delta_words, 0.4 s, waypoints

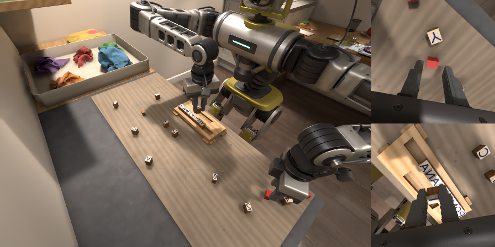R 56 412 462, 0 100 0, -96 0 -29, 19. L 250 449 178, 0 100 0, -45 0 -89, 31. Base. Camera 513, 1 73 68, 100 -2 0

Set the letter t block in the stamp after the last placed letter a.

R right 23 down 6 near 36 ccw 16 close 19 L right 0 B500500500
